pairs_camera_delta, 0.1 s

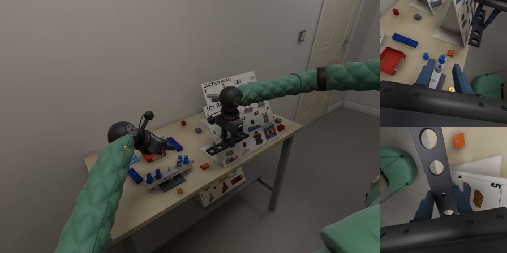R 166 68 863, 6 85 52, -57 -40 72, 39. L -85 70 761, 55 20 81, 72 38 -58, 38. Base. Camera 660, -6 -85 -52

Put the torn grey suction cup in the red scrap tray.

R: position x=+4 y=-5 z=+5 rotation rx=+0.1 ry=+0.1 rz=-0.1 grip=-39 | L: position x=+9 y=+28 z=+37 rotation rx=-3.1 ry=+5.6 rz=+3.8 | base forward=+0 left=+0 turn_left=+0.0
